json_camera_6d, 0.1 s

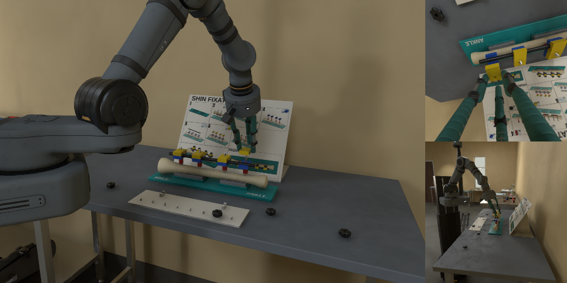R 109 12 1023, 14 78 62, -98 21 -4, 35. Base. Camera 1273, 2 -97 -26
{"arm": {"position": [0.109, 0.012, 1.023], "rotation": [0.163, 0.595, -0.787, -0.976, 0.212, -0.042], "gripper": 0.035}, "base": [0.000, 0.000, 0.000]}

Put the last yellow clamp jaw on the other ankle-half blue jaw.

{"arm": {"position": [0.109, 0.016, 1.024], "rotation": [0.163, 0.597, -0.786, -0.977, 0.211, -0.042], "gripper": 0.025}, "base": [0.000, 0.000, 0.000]}
